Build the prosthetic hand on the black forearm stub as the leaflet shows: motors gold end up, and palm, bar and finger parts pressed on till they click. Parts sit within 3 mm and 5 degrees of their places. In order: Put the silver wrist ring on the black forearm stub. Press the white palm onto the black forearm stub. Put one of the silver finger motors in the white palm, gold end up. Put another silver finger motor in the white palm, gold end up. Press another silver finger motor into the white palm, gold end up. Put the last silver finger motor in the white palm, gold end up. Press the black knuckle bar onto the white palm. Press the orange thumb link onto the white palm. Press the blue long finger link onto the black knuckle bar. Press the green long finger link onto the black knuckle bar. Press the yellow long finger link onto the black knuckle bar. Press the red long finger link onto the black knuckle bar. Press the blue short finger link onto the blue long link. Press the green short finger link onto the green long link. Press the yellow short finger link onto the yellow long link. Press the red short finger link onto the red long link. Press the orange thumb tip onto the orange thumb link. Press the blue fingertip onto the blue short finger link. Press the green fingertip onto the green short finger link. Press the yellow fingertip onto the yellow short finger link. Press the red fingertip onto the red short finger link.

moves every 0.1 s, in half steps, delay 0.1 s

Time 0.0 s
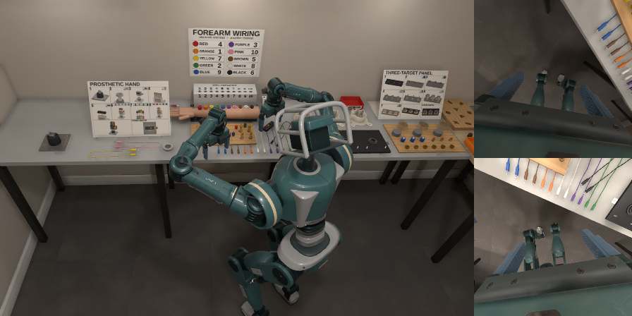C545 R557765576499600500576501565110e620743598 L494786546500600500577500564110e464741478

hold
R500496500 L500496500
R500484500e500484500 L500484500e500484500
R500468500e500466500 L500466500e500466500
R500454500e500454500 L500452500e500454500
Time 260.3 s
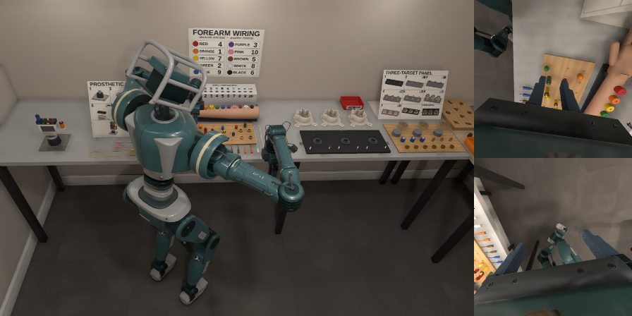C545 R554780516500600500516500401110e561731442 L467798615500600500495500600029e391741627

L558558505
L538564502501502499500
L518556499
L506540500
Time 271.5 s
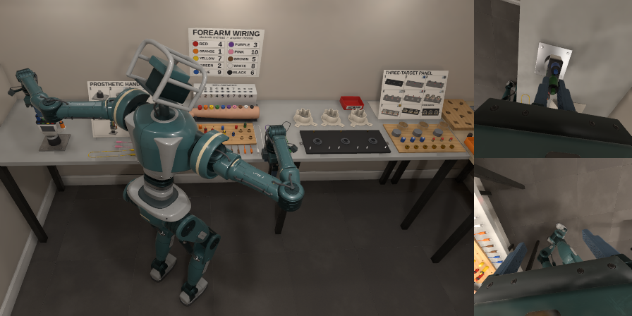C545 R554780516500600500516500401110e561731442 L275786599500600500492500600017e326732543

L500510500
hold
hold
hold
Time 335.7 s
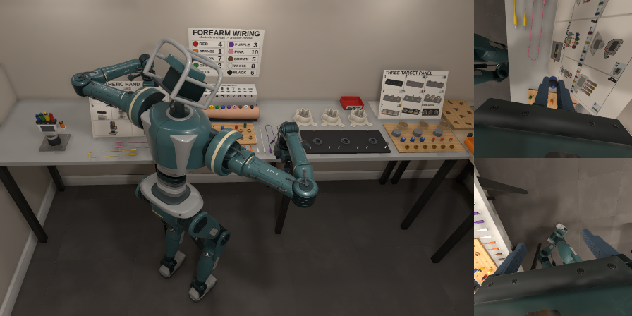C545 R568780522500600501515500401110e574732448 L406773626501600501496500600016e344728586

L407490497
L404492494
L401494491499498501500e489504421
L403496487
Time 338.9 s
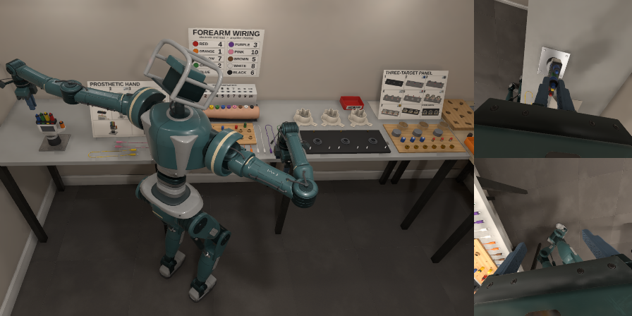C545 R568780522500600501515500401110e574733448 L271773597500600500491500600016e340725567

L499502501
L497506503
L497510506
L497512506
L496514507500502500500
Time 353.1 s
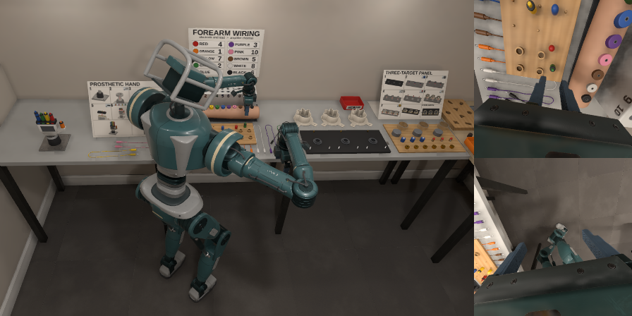C545 R568782522500600501515501401110e574734448 L533805649500600500496500600028e465744617

R500550500e500548500 L500550500e499548501
R500548500e500548500 L500548500e500548500
R501538501e500544500 L500540500e499544501
R500526500 L500524500
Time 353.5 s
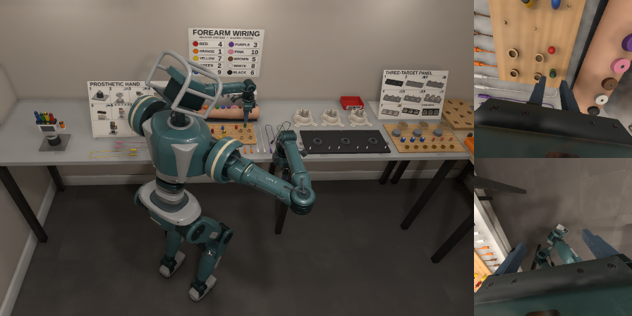C545 R568792522500600501515500401110e574744448 L533816649500600500496500600028e465755617

hold
hold
hold
hold
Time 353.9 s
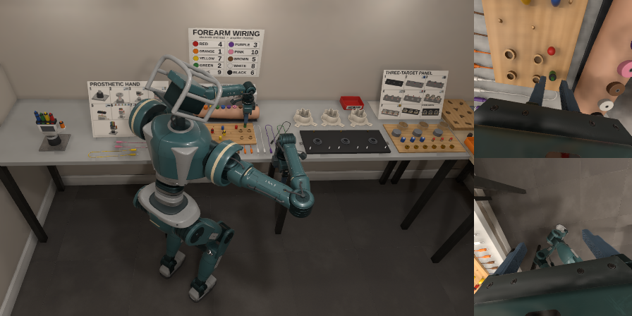C545 R567795522500600501515500401110e574747448 L533819649500600500496500600028e465758617

hold
L500502500
hold
L500504500
L501508499
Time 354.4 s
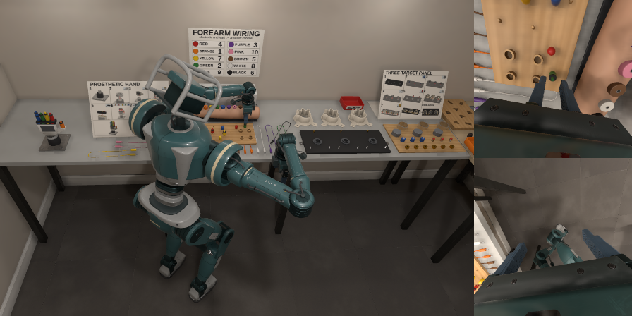C545 R568795522500600500515500401110e574747448 L533819649500600500496500600028e465758617

L501510499
L499510499
L497510500500500497500
L499510501
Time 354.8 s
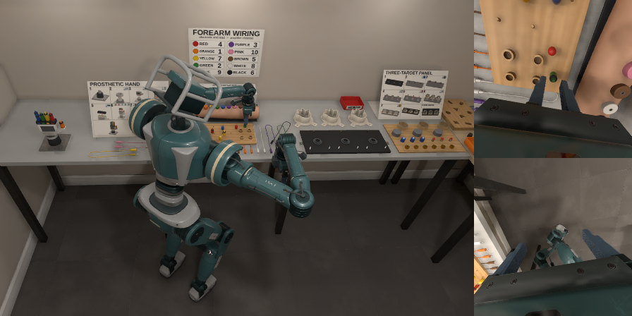C545 R568795522500600500515500401110e574747448 L533821648500600500496500600028e466759617

L501510501500500500500
L501510501
L500512500
L500512500
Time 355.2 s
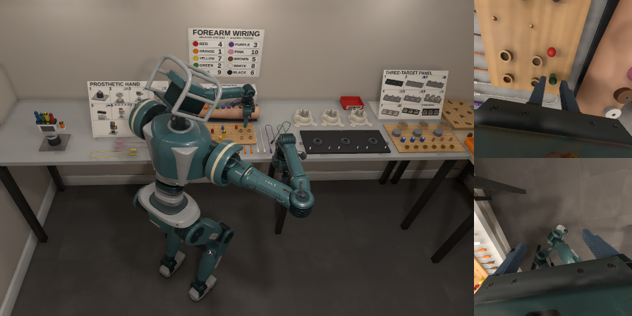C545 R568795522500600500515500401110e574747448 L533823649500600500496500600028e466760616

L500512500
L500512500
L500512500
L501512499
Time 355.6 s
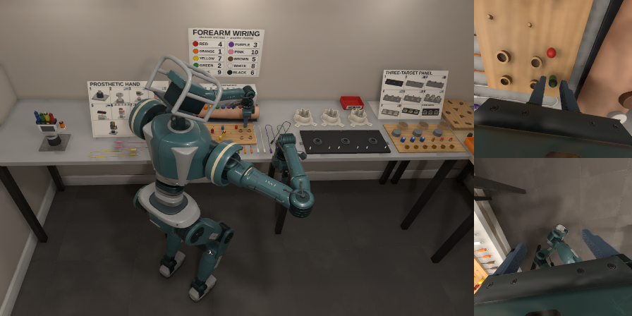C545 R568795522500600500515500401110e574747448 L533825649500600500496500600028e466761616

L501510499
L500508500
L500508500
L500506500
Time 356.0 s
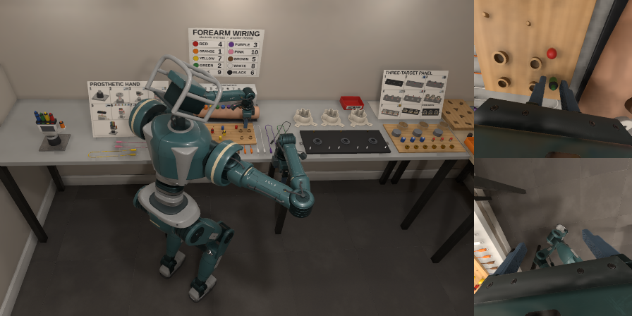C545 R568795522500600500515500401110e574747448 L533828649500600500496500600028e467762615

L500504500
L500502500
hold
hold
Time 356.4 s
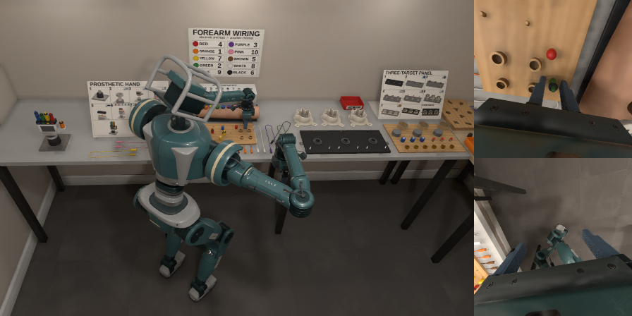C545 R568795522500600500515500401110e574747448 L533829649500600500496500600028e467762615

L500500500500500500472
hold
hold
hold
hold
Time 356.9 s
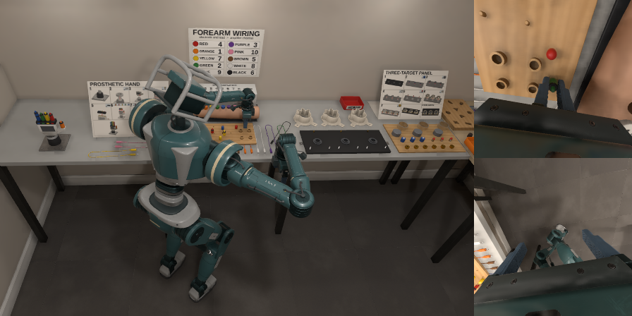C545 R568795522500600500515500401110e574747448 L533829649500600500496500600016e467762615

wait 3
R500496500 L500496500
R500484500e500484500 L500484500e499484501
R500466500e500466500 L500466500e499468501
R500454500e500456500 L500452500e499456501
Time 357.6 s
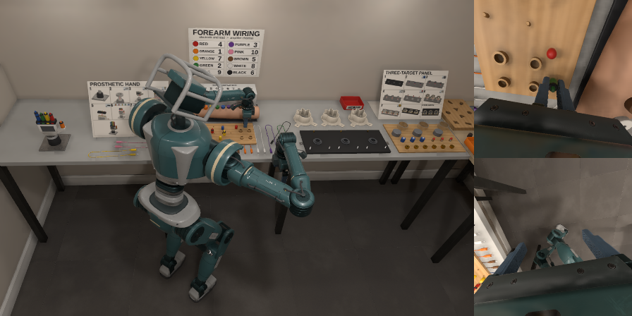C545 R568793522500600500515500401110e574746448 L533826649500600500496500600016e467761615

R500450500e501456501 L500450500e497454503
R500454500e500458500 L500454500e497456503
R500460500e500460500 L500462500e500460500
R500474500e499464499 L500474500e504468496
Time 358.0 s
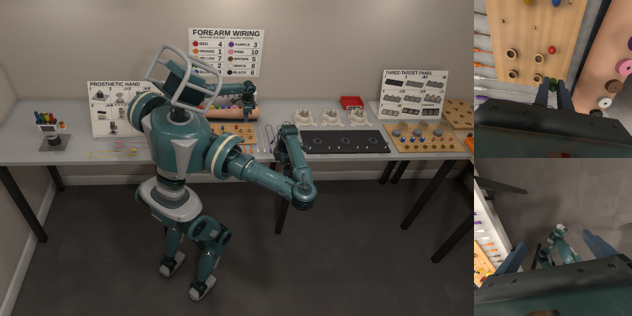C545 R568782522500600500515500401110e574737448 L533816648501600500496500600016e466752615

hold
hold
L500502500
R500498500
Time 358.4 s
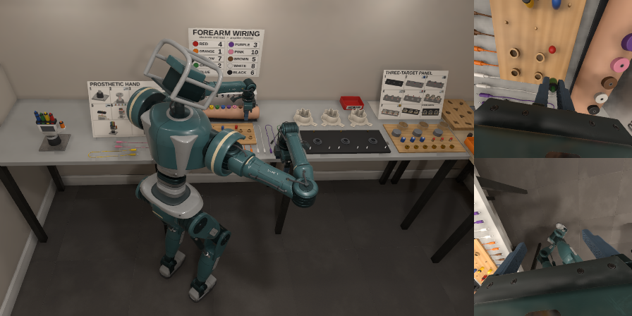C545 R568780522500600500515500401110e574732448 L533814648500600500496500600016e467748615

hold
L499494499
L494480497
L486462494
L475446491
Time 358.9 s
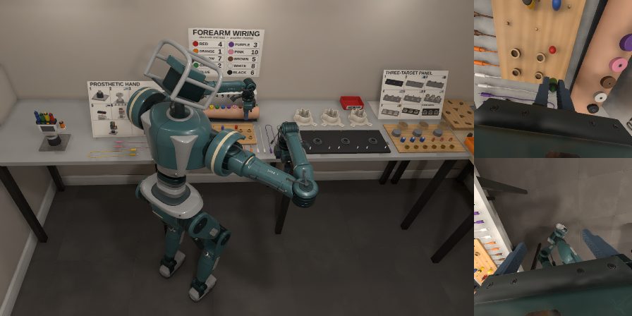C545 R568780522500600500515500401110e574732448 L533812648500600500496500600016e465747616

L458440486
L438446483
L421456480
L415462477
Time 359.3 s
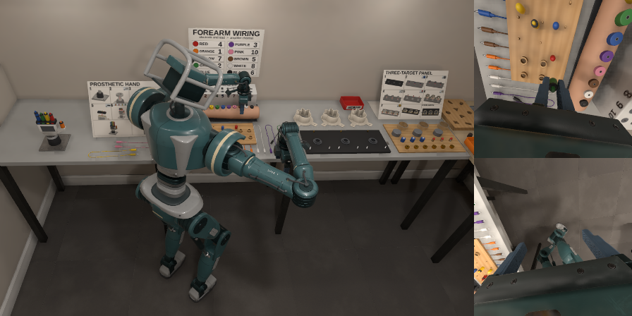C545 R568780522500600501515501401110e574732448 L524800646501600501496499600016e451743626

L414462475
L411464475
L410466477
L411466475
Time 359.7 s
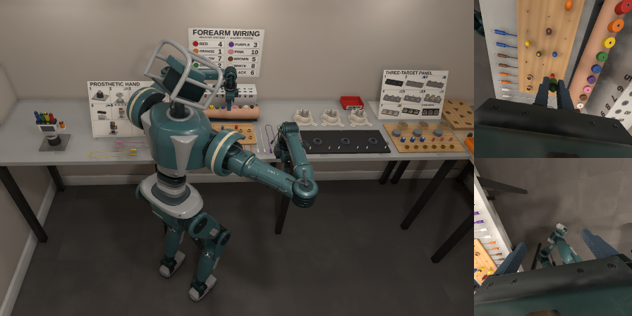C545 R568780522500600501515501401110e574732448 L506792641501600501496499600016e431741634

L412464477
L411468481
L410472482
L408474481
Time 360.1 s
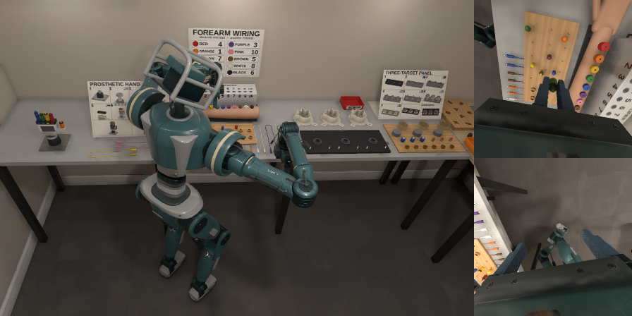C545 R568780522500600501515500401110e574732448 L487785636501600501496499600016e412738635

L407478482
L407482485
L405484487
L404486488
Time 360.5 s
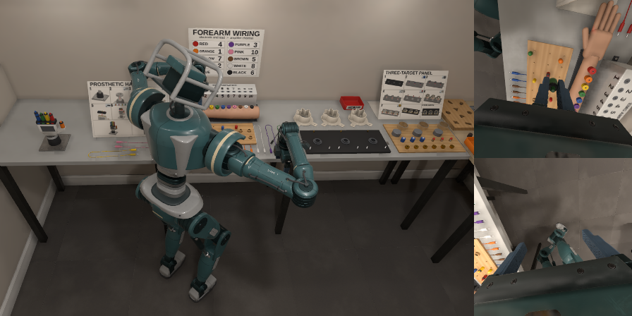C545 R568780522500600501515500401110e574732448 L467780632501600501496500600016e392736631

L404488491
L401490494
L400490495
L401490494
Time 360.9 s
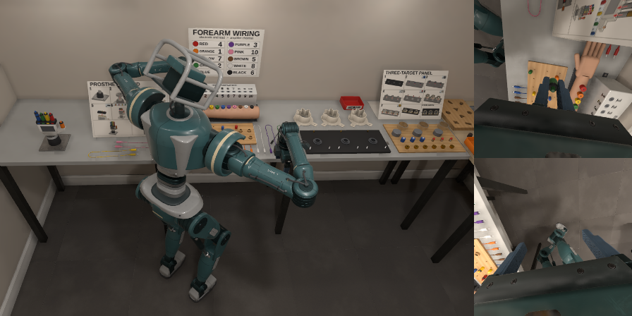C545 R568780522500600501515500401110e574732448 L446777631501600500496500600016e372734621

L402488495
L402490495
L404490494
L407488494
